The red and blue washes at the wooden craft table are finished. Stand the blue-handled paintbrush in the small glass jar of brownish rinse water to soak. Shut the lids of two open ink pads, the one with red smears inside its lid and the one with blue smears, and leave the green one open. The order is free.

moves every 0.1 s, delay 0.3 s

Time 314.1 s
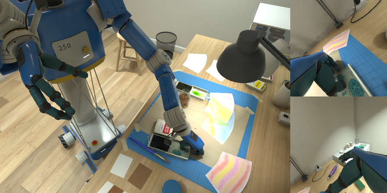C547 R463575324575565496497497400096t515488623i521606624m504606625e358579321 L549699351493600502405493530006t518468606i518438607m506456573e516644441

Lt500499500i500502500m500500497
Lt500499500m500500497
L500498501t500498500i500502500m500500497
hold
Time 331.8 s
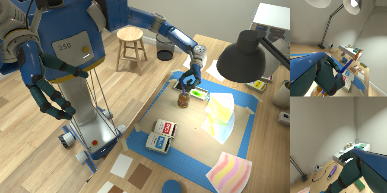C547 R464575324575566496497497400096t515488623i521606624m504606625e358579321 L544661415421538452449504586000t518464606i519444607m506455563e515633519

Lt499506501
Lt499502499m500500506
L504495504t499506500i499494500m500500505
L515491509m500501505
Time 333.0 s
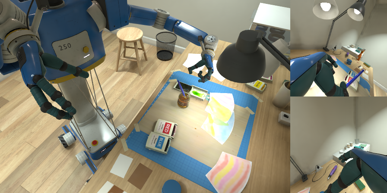C547 R464575324575566496497497400096t515488623i521606624m504606625e358579321 L560653425424544453449504586036t515488611i515418614m506457574e519627517

L529481518505500491500i500495503
L516489510
L503496503t501502501
Lt499502500
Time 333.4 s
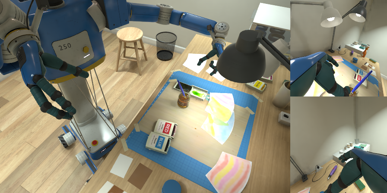C547 R464575324575566496497497400096t515488623i521606624m504606625e358579321 L574646433430558457450504586051t516497623i515407625m506457574e524619515

Lt498501500
hold
hold
hold
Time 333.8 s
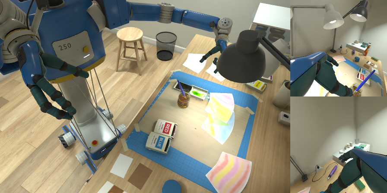C547 R464575324575566496497497400096t515488623i521606624m504606625e358579321 L576645435432560458450504587055t517500625i515406625m506457574e526617514

hold
hold
hold
hold
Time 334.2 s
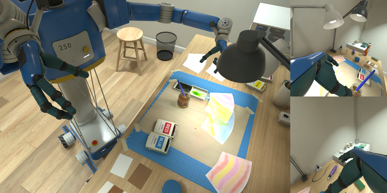C547 R464575324575566496497497400096t515488623i521606624m504606625e358579321 L576645435432560458450504587055t515501625i515406625m506457574e526617514

hold
hold
hold
hold
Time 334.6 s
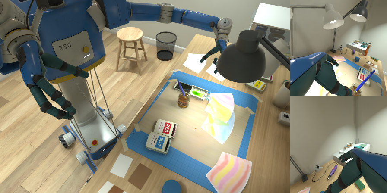C547 R464575324575566496497497400096t515488623i521606624m504606625e358579321 L576645435432560458450504587055t515501625i515406625m506457574e526617514

done
